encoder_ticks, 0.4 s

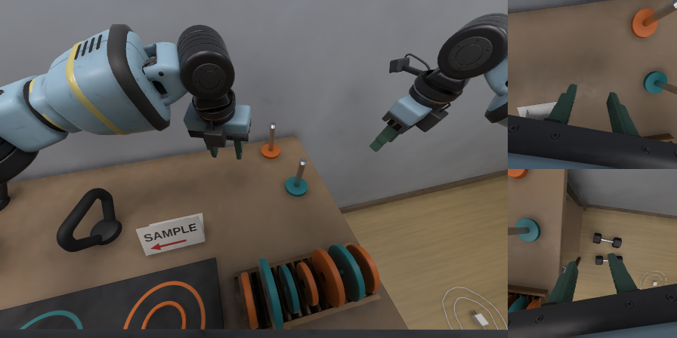R joints 117 54 -76 98 88 -92 9, 559 -301 939, 14 9 -99, 56 -83 0, 46. L joints 119 23 -80 99 81 -96 68, 530 61 930, 17 -2 -99, -12 -99 0, 46. Torso joints 356. Base. Head 0 50. Camera 209 0 1252, 64 0 -76, 0 -100 0
3384,2664,1185,3163,3048,997,2153,46,3407,2306,1136,3171,2970,959,2823,46,356,0,0,2048,2048,2616

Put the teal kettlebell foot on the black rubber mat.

3384,2665,1185,3162,3048,998,2152,46,3408,2273,1135,3149,2966,957,2833,46,356,0,0,2048,2048,2616
